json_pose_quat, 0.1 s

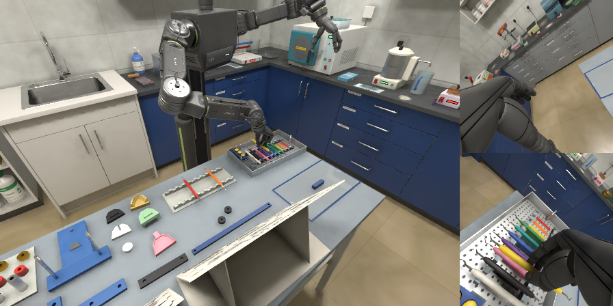R 444 -122 79, -5 -13 -99, 32 94 -14, 5, tips 13 31 104, 20 48 105, 5 48 105, -8 36 48, -18 35 43. L 540 180 439, 0 0 -100, -100 0 0, 81, tips 13 10 103, 18 -89 104, 3 -90 105, -11 -90 102, -24 -88 86. Base. Camera 828 -864 647, -48 64 -60, 80 60 0
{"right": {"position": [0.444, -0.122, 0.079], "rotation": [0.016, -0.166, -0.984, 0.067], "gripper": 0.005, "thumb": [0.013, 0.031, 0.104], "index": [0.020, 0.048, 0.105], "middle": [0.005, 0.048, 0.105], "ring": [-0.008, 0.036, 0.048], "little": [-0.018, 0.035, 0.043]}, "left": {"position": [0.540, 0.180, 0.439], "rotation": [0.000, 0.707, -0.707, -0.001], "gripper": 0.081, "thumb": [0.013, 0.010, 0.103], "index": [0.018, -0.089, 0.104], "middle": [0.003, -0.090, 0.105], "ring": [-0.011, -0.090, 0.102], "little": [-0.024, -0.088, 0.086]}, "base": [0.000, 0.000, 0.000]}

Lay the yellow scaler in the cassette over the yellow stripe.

{"right": {"position": [0.468, -0.043, 0.078], "rotation": [0.011, -0.171, -0.983, 0.069], "gripper": 0.000, "thumb": [0.014, 0.043, 0.100], "index": [0.018, 0.041, 0.103], "middle": [0.005, 0.043, 0.103], "ring": [-0.008, 0.035, 0.048]}, "left": {"position": [0.540, 0.181, 0.439], "rotation": [0.001, 0.707, -0.707, -0.001]}}
